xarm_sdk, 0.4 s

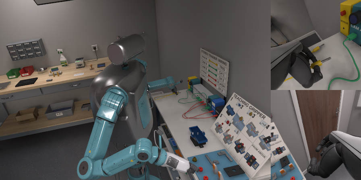R 399 -361 263, 39 60 -70, 84 -54 0, 12, tips 17 28 106, 18 66 108, 6 43 74. L 238 622 43, 35 8 -93, 45 -89 9, 1, tips 17 -35 106, 19 -57 109, 6 -45 63. Base. Camera 425 -960 933, -30 84 -45, 95 28 -13
right.set_servo_cartesian([398.8, -360.8, 262.6, 179.6, -45.8, 57.4])
right.set_gripper_position(102)
right.move_thumb(16.9, 28.1, 106.0)
right.move_index(17.6, 65.7, 108.0)
right.move_middle(6.5, 43.5, 74.3)
left.set_servo_cartesian([238.2, 621.6, 43.1, 174.6, -20.2, 28.9])
left.set_gripper_position(10)
left.move_thumb(16.7, -35.0, 105.7)
left.move_index(18.7, -57.2, 108.5)
left.move_middle(6.4, -45.2, 62.9)
base.move(0.0, 0.0, 0.0)

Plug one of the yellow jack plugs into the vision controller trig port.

right.set_servo_cartesian([399.2, -360.5, 262.4, 179.6, -45.8, 57.4])
right.set_gripper_position(103)
right.move_thumb(16.6, 27.3, 106.0)
right.move_index(17.6, 65.6, 108.0)
right.move_middle(6.5, 43.6, 73.8)
left.set_servo_cartesian([310.0, 609.8, 52.5, 171.2, -22.4, 30.2])
left.set_gripper_position(0)
left.move_thumb(20.2, -56.5, 92.1)
left.move_index(23.5, -34.6, 92.4)
left.move_middle(6.5, -44.4, 63.6)
base.move(-0.2, -0.1, 0.0)
